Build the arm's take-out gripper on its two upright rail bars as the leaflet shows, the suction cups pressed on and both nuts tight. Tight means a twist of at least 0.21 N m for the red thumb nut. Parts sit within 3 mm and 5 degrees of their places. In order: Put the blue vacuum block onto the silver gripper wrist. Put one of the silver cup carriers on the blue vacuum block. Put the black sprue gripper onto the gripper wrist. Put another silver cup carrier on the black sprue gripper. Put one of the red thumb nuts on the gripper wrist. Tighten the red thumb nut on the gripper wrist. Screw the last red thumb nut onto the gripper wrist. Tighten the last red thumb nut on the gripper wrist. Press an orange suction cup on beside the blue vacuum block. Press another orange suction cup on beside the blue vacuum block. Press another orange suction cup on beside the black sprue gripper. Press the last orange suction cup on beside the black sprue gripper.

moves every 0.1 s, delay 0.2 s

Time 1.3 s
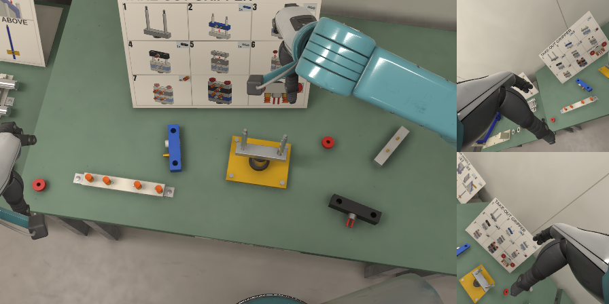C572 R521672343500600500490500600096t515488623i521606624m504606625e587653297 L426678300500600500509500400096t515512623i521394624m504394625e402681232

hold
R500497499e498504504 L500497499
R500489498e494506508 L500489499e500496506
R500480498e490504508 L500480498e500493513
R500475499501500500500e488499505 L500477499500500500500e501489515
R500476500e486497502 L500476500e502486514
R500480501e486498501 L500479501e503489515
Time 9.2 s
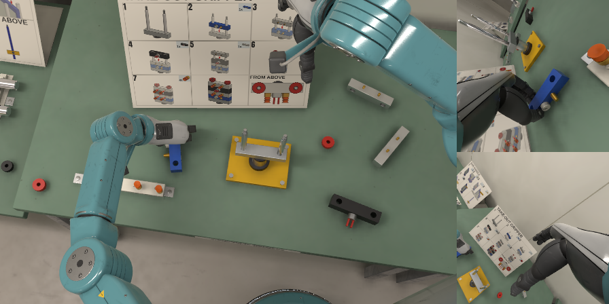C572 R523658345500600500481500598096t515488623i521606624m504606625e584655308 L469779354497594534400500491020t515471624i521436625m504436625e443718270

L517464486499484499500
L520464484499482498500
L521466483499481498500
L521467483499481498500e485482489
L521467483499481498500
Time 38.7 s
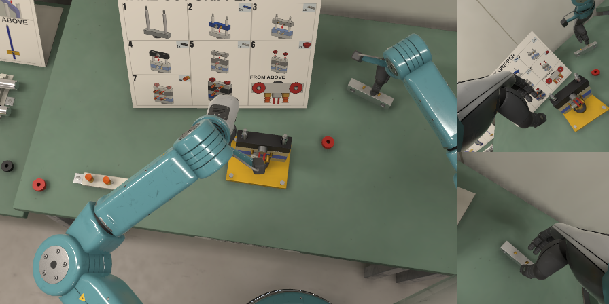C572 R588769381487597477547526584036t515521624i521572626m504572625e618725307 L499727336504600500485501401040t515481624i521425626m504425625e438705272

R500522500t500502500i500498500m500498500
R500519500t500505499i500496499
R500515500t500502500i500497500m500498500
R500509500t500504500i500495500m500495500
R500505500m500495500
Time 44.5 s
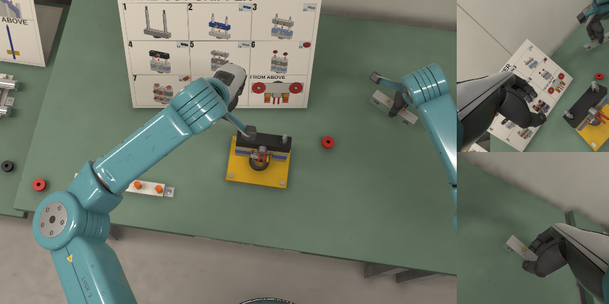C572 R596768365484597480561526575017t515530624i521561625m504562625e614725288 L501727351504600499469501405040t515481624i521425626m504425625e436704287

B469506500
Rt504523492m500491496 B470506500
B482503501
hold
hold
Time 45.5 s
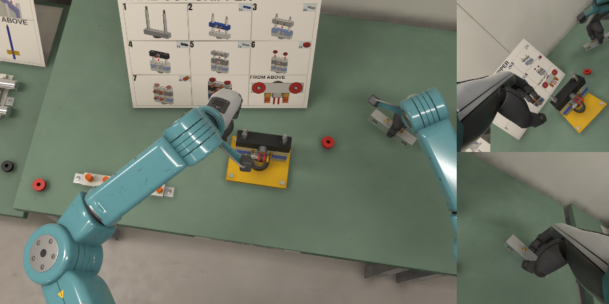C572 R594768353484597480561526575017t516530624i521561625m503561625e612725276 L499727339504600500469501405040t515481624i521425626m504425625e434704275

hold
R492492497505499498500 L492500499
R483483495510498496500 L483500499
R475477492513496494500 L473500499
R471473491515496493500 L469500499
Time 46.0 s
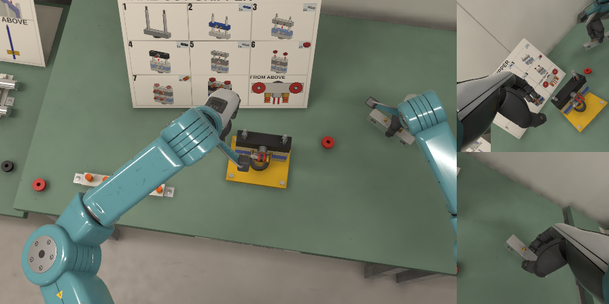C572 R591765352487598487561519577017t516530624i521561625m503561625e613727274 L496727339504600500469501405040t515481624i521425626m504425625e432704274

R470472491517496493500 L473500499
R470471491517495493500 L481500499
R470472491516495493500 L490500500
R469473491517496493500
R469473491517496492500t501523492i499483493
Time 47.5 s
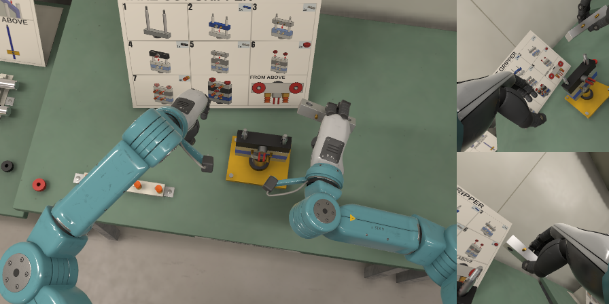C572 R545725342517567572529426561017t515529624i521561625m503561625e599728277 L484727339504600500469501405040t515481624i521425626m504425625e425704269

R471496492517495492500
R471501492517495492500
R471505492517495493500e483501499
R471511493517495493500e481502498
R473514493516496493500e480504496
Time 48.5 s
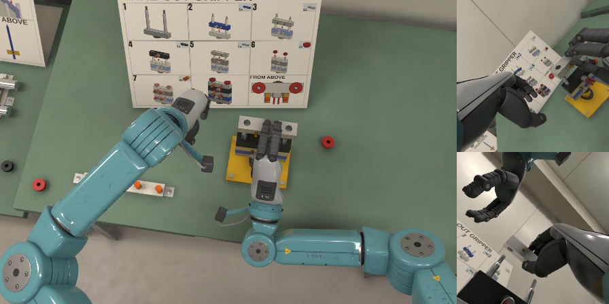C572 R518729337515516598503401516017t515529624i521561625m503561625e582731274 L484727339504600500469501405040t515481624i521425626m504425625e425704269

hold
R501504500498501500500
R501509500497502500500
R501512500
R501512500500501500500e497508493
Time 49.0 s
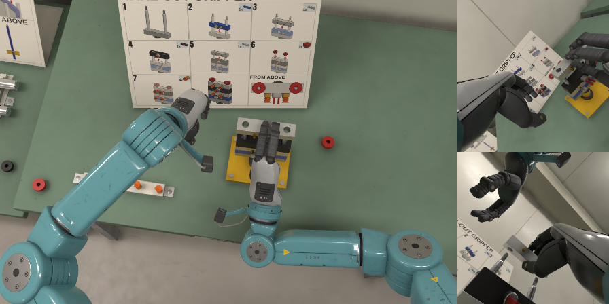C572 R519731337516517597502401517017t515529624i521561625m503561625e581732274 L484727339504600500469501405040t515481624i521425626m504425625e425704269

R500512500e497510492
R500510500e498509492
R500506499
hold
hold
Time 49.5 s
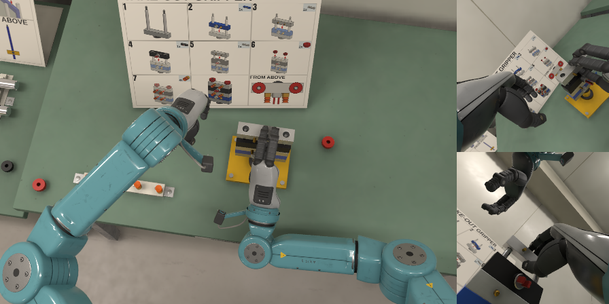C572 R519736337517517597502401517017t515529624i521561625m503561625e580736270 L484727339504600500469501405040t515481624i521425626m504425625e425704269

hold
R499500499t501512496i499491497m501496498 L489505498
R499499498t499500500i500499500m500499500e500504497 L477511496500499500500
R499499497t500499500i500501500m500501500 L464517494500498500500
R500500496t500499500i500502500m500502500 L456520493500497501500
R500501495i500503500m500503500 L453521492
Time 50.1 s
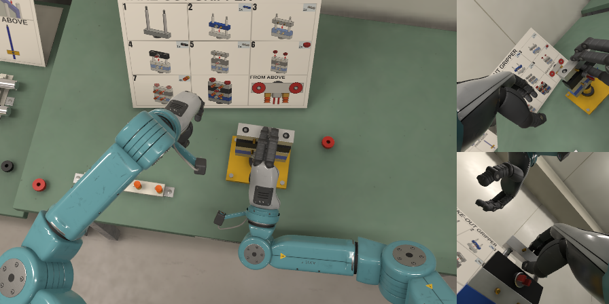C572 R519736336517517597503402517019t515527624i521561625m504562625e580737269 L478730338504600500470501405040t515481624i521425626m504425625e419706263

R499502494t500499500i500503500m500503500e500505494 L453521492500498500500t500501500
R499503494t500498500i500503500m500503500 L452522492500497500500
R499503493i500502500 L452523492500497501500
R498500490t501496500i500504500m500504500 L452522492500498501500
R499496486i500504500m500504500 L452522493500498501500m500499500e486493476
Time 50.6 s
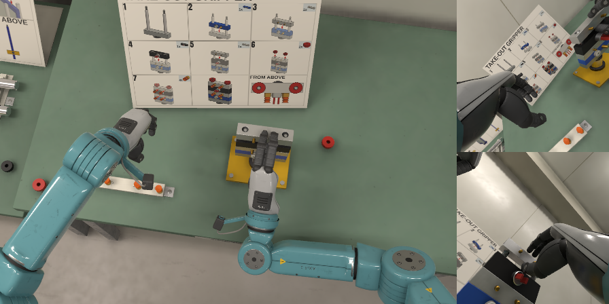C572 R518737333517517597502401517025t515525624i521565625m504566625e580739267 L453742334503600500474501403041t515481624i521425626m504425625e408707247

R503493481t500498500i500505500m500504500 L452522492500497501500
R510491480e515508495 L453522492500497501500
R520493487e523511493 L453522492500497500500
R528497496t500501500 L452522493500498501500i500499500
R529500501 L452522493500498501500
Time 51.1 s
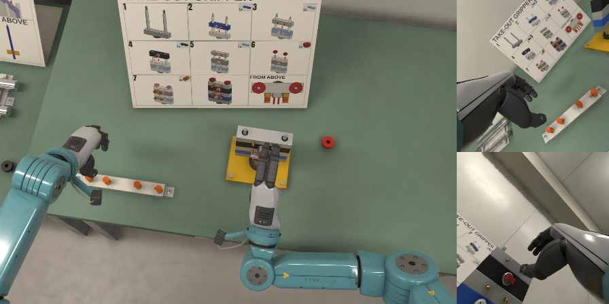C572 R521734325517518597503402517034t515522624i521571625m504570625e586742265 L427754330501600500479500402041t515481624i521425626m504425625e402704236

R524500501 L453522492500497501500
R513500501 L453522492500497501500
R504500500 L455521493500498501500
L463518494500498500500
L474513495
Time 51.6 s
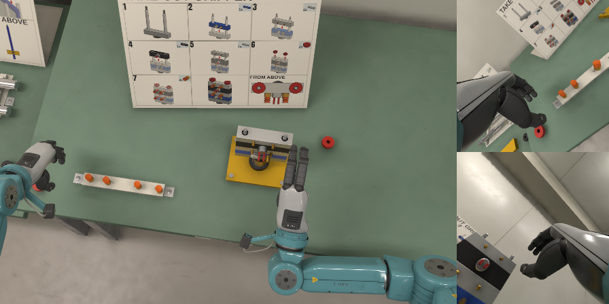C572 R532734324517517597502402517033t515523624i521571625m504571625e596743264 L402765326500600500483500401042t515481624i522424626m504425625e401705232

L487506498500499501500
L496502499
hold
hold
L500511501
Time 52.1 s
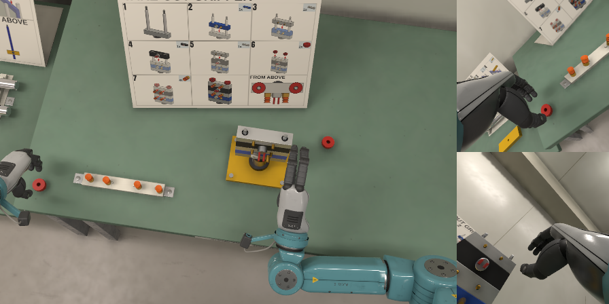C572 R532734324517517597502401517033t515523624i521571625m504571625e596743264 L393770324500600500485500401042t515481624i522424626m504425625e401706233

L500522502t500499500i500502500
L500526502t500495499i499504499m500502499
L499522501t500498500i500503500m500503500
L500514500t500496500i500506500m500505500
L500506500t500497500m500504500
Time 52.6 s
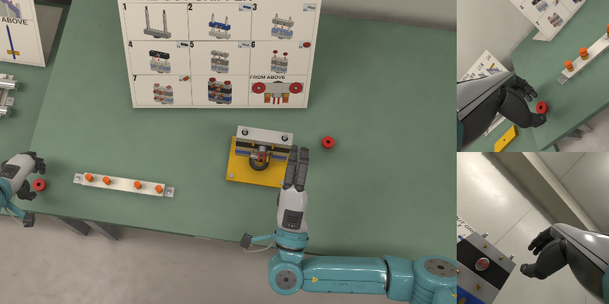C572 R532734324517517597502401517033t515523624i521571625m504571625e596743264 L392778325500600500485500401038t515479624i521427625m504425625e404711235

Lt500496500i500506500m500505500
L500501500t500496500i500506500m500505500
Li500506500m500505500
L500502500t500501500i500501500m500505500
Lm500505500
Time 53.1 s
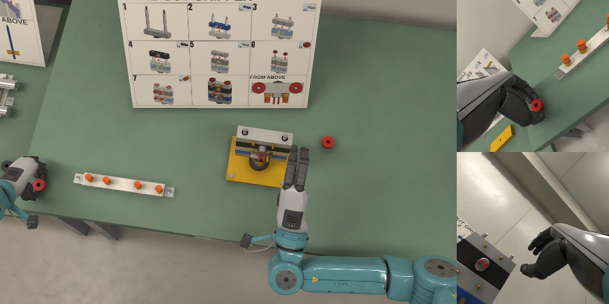C572 R532734324517517597502401517033t515523624i521571625m504571625e596743264 L392781325500600500485500401027t515475624i521434626m504433625e404712236

Lm500505500
Lt500499500i500503499m501500500
Lt500494499i500505499m500500499
Lt500492499i500506499
L500499500i499504499m500501499
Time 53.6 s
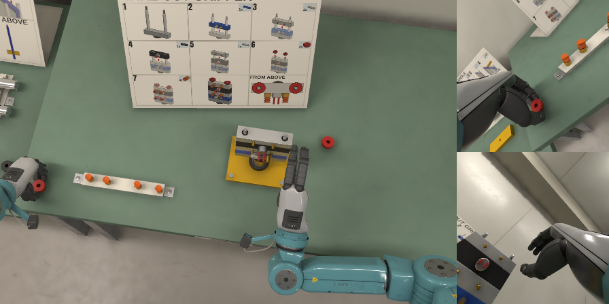C572 R532734324517517597502401517033t515523624i521571625m504571625e596743264 L392781325500600500485500401026t515477624i521435626m504437625e404713236

Li499505499m500502500
L500498500
L501496501t501492498i500506498
L503487501t501491498i500507498m500503499
L508478501t501490498
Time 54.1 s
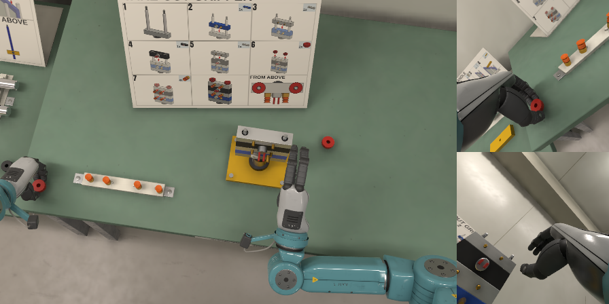C572 R532734324517517597502401517033t515523624i521571625m504571625e596743264 L392781325500600500485500401024t515475624i521436626m504437625e404712236

L523473503
L539474505i499507498e494484495
L548475506t501489498i499508498
L550475507t502488497i499509497
L551476507t502487497i500510497m500504498
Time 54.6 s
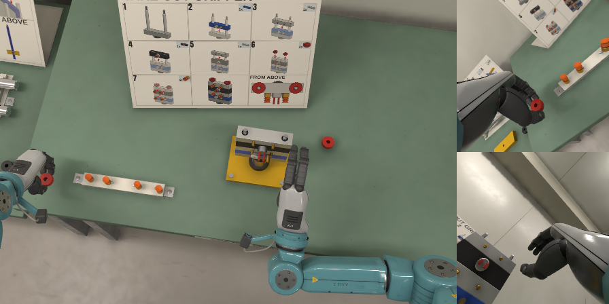C572 R532734324517517597502401517033t515523624i521571625m504571625e596743264 L404769327499600500485500401023t515475624i521436626m504438625e401705233

L551476507
L551476507t501487497
L550475507m501503499
L550475507
L550476507
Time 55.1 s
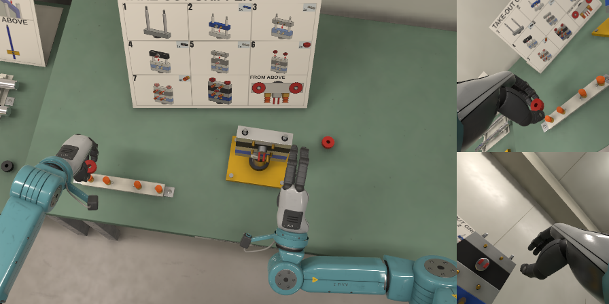C572 R532734324517517597502401517033t515523624i521571625m504571625e596743264 L431756330500600500485500401022t515474624i522436625m504438624e403706239

L550476507
L551476507e517502530
L552478507e520500532
L552479507
L552479507
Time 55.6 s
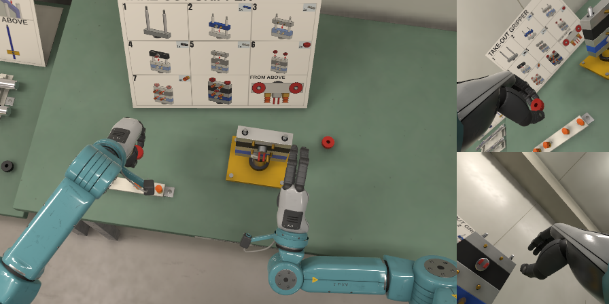C572 R532734324517517597502401517033t515523624i521571625m504571625e596743264 L458743333500600500485500401022t515474624i522436625m504438625e412708254

L552481507
L553483507
L553485507
L554486507
L552488507
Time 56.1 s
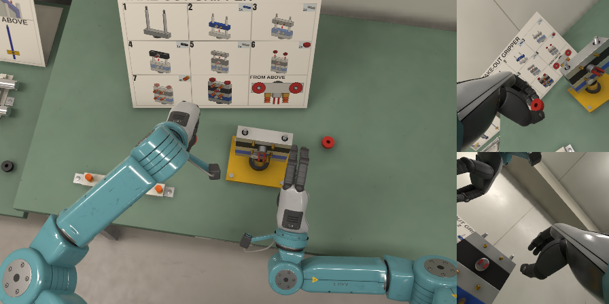C572 R532734324517517597502401517033t515523624i521571625m504571625e596743264 L486733337500600500485500401022t515474624i522436625m504438625e430707271

L543491506e533492519
L531495504
R500500500 L516498502
hold
hold
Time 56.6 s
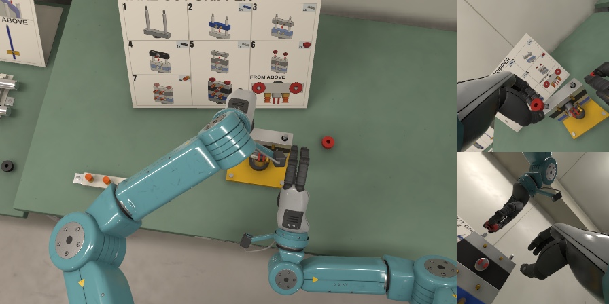C572 R532734324517517597503401517033t515523624i521571625m504571625e596743264 L508729340500600500485500401022t515474624i522436625m504438625e445705280

L500500500
hold
L499504501
L498507501
L498509501
L499509501
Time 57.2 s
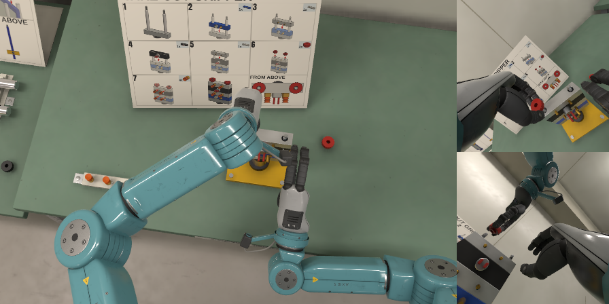C572 R532734324517517597503401517033t515523624i521571625m504571625e596743264 L508730340500600500485500401022t515474624i522436625m504438625e445705280

L499509501t503487497
L500508500500504500500
L500505499500524500500
L500502499500545500500
L500502499500555500500
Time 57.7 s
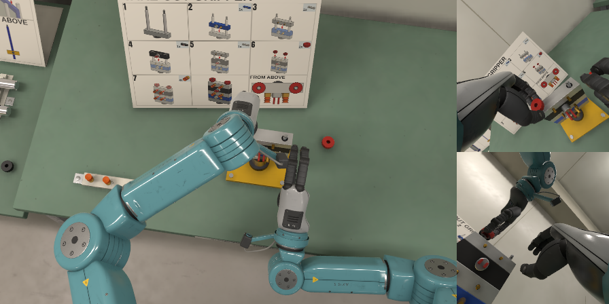C572 R532734324517517597502401517033t515523624i521571625m504571625e596743264 L508734340500600500479500402022t516474624i522436625m504438625e443707278

L500501499500556500500
L500501499499556500500
L500501499499556500500t500490497i499510497m500502499
L500501498499552499500t500496499i499504499m500501500
L499501498500547499500t500501500i500499500m500499500
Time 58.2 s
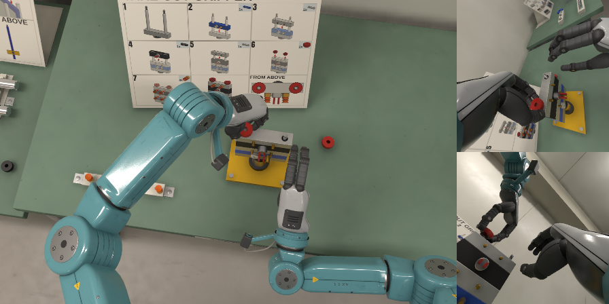C572 R532734324517517597502401517033t515523624i521571625m504571625e596743264 L508734340499600500407499463022t517474624i522435626m504438625e446704280

L499501499500537500500t500501500
L499500499500508501500t500502500i501499500m500499500
L500500499500479501500t500503500i500499500m500498500
L499500500500466500500t500504500i500497500m500497500
L500499500500467499500t500502500m500497499e468511488
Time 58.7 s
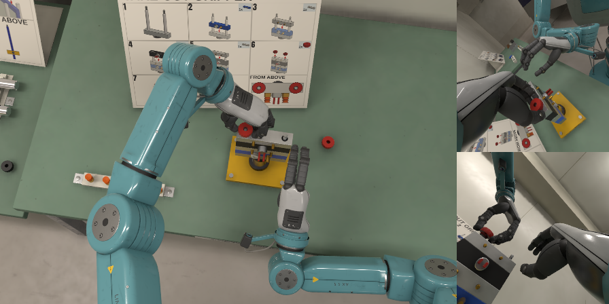C572 R532734325517517597503401517033t515523624i521571625m504571625e596743264 L508734340500600500401500513027t516476624i522433626m504436625e454701283

L501499500501479499500t501500500
Lt500499500i500498500m500498500
L500500500500499500500m500498500
Lt499499500i499500499
L501500502500499500500m500498500
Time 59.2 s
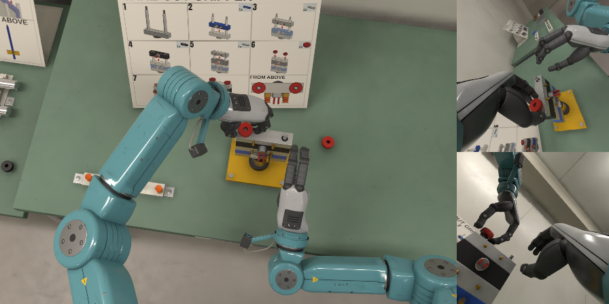C572 R532734324517517597502401517033t515523624i521571625m504571625e596743264 L508734340500600500403500476032t517477624i522429626m504432625e445704280

L505500508500493500500m500499501
L509500514500488500500t499500500
L511500516500486500500
L512500514500486500500t499495500
L514499509501486500500
